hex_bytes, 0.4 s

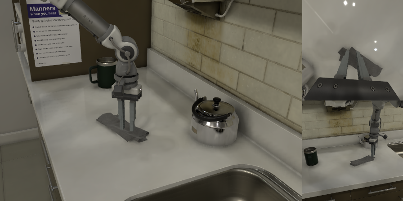R -64 477 844, 0 100 0, -96 0 28, 21. Camera 529, 1 42 91, 100 -2 0

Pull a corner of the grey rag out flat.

81D7DB9E1800800800BD2
